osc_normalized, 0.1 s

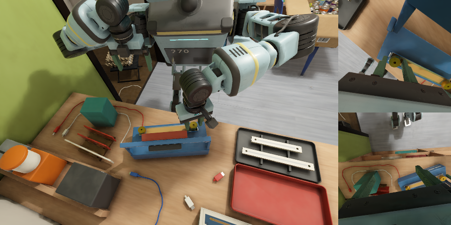R 389 -189 235, 0 0 -100, 0 100 0, 110. L 548 46 103, 0 0 -100, 42 -91 0, 40. Camera 841 56 624, -54 -17 -82, -14 98 -11

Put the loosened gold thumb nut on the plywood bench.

[0.000, 0.000, 0.000, 0.000, 0.000, 0.000, -1.00, 0.004, -0.001, 0.003, 0.001, 0.002, -0.311, 0.27]
